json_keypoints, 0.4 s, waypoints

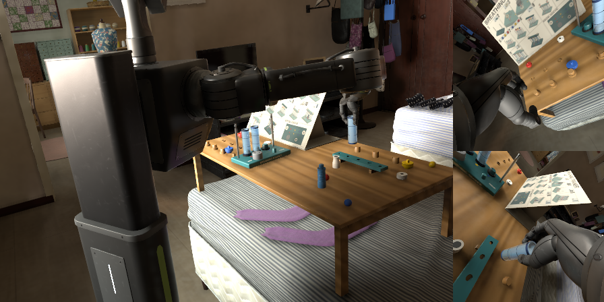R 631 -336 354, 14 -11 -98, 62 79 0, 21, tips 13 22 104, 21 55 105, 4 56 105, -8 35 48, -18 34 44. L 541 276 351, 0 0 -100, -94 34 0, 24, tips 13 -14 90, 13 -64 91, 5 -37 62, -8 -34 56, -18 -33 50. Base. Camera -618 -661 698, 79 53 -31, 53 -84 -10
{"right": {"points": [614.6, -323.0, 472.4, 618.5, -352.4, 354.3, 643.9, -320.0, 354.3], "thumb": [13.0, 21.7, 104.3], "index": [20.7, 54.6, 105.2], "middle": [4.4, 56.4, 104.9], "ring": [-8.4, 34.8, 48.3], "little": [-18.1, 34.2, 43.6]}, "left": {"points": [541.0, 275.8, 471.4, 520.2, 283.3, 351.4, 561.4, 268.5, 351.3], "thumb": [13.2, -14.1, 90.5], "index": [13.4, -64.1, 91.4], "middle": [5.2, -36.9, 61.9], "ring": [-8.2, -33.8, 55.5], "little": [-18.1, -32.7, 50.1]}, "base": [0.0, 0.0, 0.000]}

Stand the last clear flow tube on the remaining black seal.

{"right": {"points": [568.0, -210.9, 480.7, 582.4, -229.9, 362.4, 591.0, -204.9, 362.3], "thumb": [14.8, 42.4, 97.7], "index": [18.9, 44.7, 102.3], "middle": [4.3, 46.0, 101.0], "ring": [-8.4, 35.4, 47.0], "little": [-17.7, 34.0, 43.7]}, "left": {"points": [541.2, 275.8, 471.4, 520.4, 283.3, 351.4, 561.7, 268.4, 351.3], "thumb": [13.2, -13.6, 90.5], "index": [13.1, -64.1, 91.3], "ring": [-8.2, -33.8, 55.6], "little": [-18.0, -32.7, 50.2]}}
